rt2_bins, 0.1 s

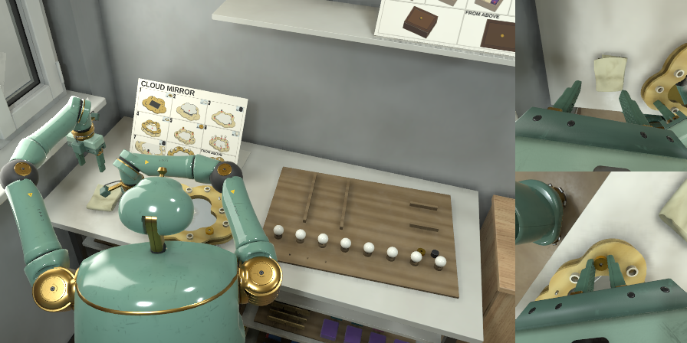R 525 112 50, 0 -1 -100, 84 54 0, 23. L 675 269 141, 0 -1 -100, -46 -89 0, 70. Base. Camera -585 -162 1163, 76 -7 -65, -7 -100 2

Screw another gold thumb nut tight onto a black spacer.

0 128 128 128 128 128 88 255 128 128 128 128 128 128 93 128 128 128
